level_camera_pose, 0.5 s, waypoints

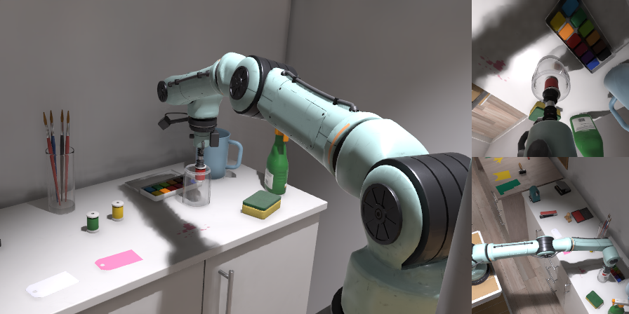R -51 524 1313, 0 100 1, -24 -1 97, 0. Camera 627, 3 35 94, 100 -7 0
R487631578500600501476499597000

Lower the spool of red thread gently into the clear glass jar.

R489642579500600503476497597000
